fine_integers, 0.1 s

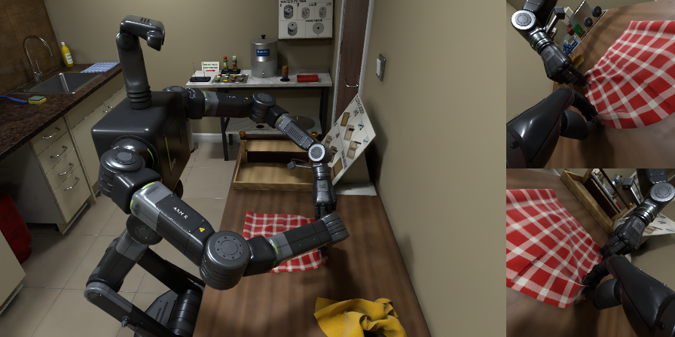R 524 -89 34, 11 6 -99, -9 99 5, 0, tips 16 42 122, 24 56 124, 6 55 124, -10 43 56, -22 42 51. L 525 61 35, 11 -7 -99, 0 100 -7, 0, tips 16 -41 123, 24 -56 125, 7 -55 125, -10 -43 56, -22 -42 51. Base. Camera 423 -876 833, -11 84 -54, 99 11 -4
52438,-8943,3389,-1293,30246,810,0,1573,4211,12166,2363,5576,12444,604,5492,12352,-996,4310,5577,-2193,4174,5070,52509,6109,3511,-56,30339,-1070,0,1626,-4097,12297,2353,-5560,12526,670,-5475,12480,-1004,-4322,5573,-2190,-4178,5100,0,0,0

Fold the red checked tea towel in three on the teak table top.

51704,-9042,4195,-1285,29787,917,0,1673,5111,11866,2254,4955,12233,579,4985,12152,-1007,4335,5568,-2141,4138,5092,51674,6167,4315,-27,29840,-1018,47,1713,-5417,11784,2190,-4760,12225,601,-4821,12179,-1016,-4351,5554,-2150,-4177,5098,-2,-2,0
